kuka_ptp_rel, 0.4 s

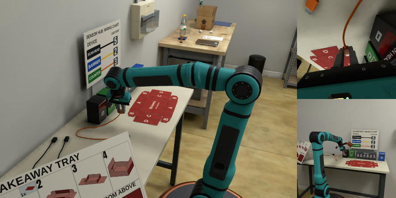R joints 64 -10 114 -22 73 85, 214 -484 82, -29 -21 -93, 61 -79 -1, 16. Base. Camera 893 516 767, -58 -68 -45, -77 63 5

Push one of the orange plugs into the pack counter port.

PTP_REL {A1 3.34, A2 -1.64, A3 1.40, A4 2.31, A5 -6.51, A6 -19.55}
GRIP(0.0)
